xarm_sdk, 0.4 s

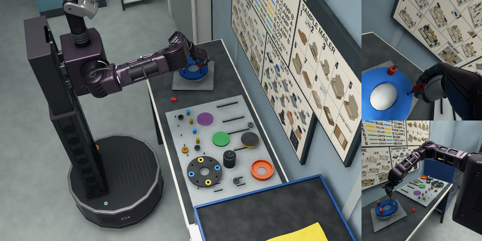R 539 30 127, 1 0 -100, 99 -14 1, 12, tips 12 27 105, 20 51 105, 6 51 105, -8 35 48, -18 35 43. Base. Camera 129 -1400 1577, 12 61 -78, 96 -28 -7
arm.set_servo_cartesian([538.9, 29.9, 127.2, 179.6, -0.2, 81.9])
arm.set_gripper_position(122)
arm.move_thumb(12.3, 27.2, 104.7)
arm.move_index(19.6, 51.3, 105.4)
arm.move_middle(5.7, 51.3, 105.1)
arm.move_ring(-8.3, 35.3, 47.9)
arm.move_little(-18.3, 34.9, 43.4)
base.move(0.0, 0.0, 0.0)

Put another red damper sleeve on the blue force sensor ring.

arm.set_servo_cartesian([538.1, 29.9, 107.9, 179.6, -0.2, 81.9])
arm.set_gripper_position(0)
arm.move_thumb(13.4, 36.1, 102.1)
arm.move_index(19.3, 47.0, 103.7)
arm.move_middle(5.2, 47.9, 103.6)
arm.move_ring(-8.3, 35.0, 48.1)
arm.move_little(-18.1, 34.9, 43.3)
base.move(-0.2, -0.1, 0.0)
